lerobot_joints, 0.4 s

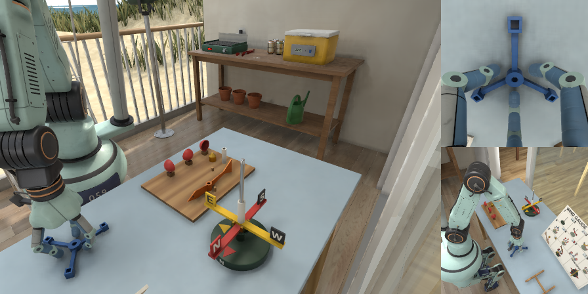R joints 30 12 136 14 23 -131, 260 -167 779, 0 0 -100, 3 100 0, 46, tips 0 -31 147, 27 15 147, -27 15 146. Torso joints 155. Base. Camera 758 -238 1240, -55 66 -51, 78 63 -2
{"j1.pos": 30.2, "j2.pos": 11.9, "j3.pos": 135.7, "j4.pos": 14.1, "j5.pos": 23.5, "j6.pos": -131.0, "grip.pos": 32, "thumb_x.pos": 0.0, "thumb_y.pos": -30.9, "thumb_z.pos": 146.9, "index_x.pos": 26.9, "index_y.pos": 15.1, "index_z.pos": 146.9, "middle_x.pos": -27.2, "middle_y.pos": 15.3, "middle_z.pos": 146.5, "t1.pos": 155.0, "forward.pos": 0.0, "left.pos": 0.0, "turn_left.pos": 0.0}

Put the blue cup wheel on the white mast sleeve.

{"j1.pos": 30.2, "j2.pos": 12.1, "j3.pos": 135.8, "j4.pos": 14.4, "j5.pos": 23.0, "j6.pos": -131.3, "grip.pos": 27, "thumb_x.pos": 0.0, "thumb_y.pos": -24.9, "thumb_z.pos": 146.9, "index_x.pos": 21.9, "index_y.pos": 13.1, "index_z.pos": 146.9, "middle_x.pos": -23.2, "middle_y.pos": 13.3, "middle_z.pos": 146.5, "t1.pos": 155.0, "forward.pos": 0.0, "left.pos": 0.2, "turn_left.pos": 0.0}
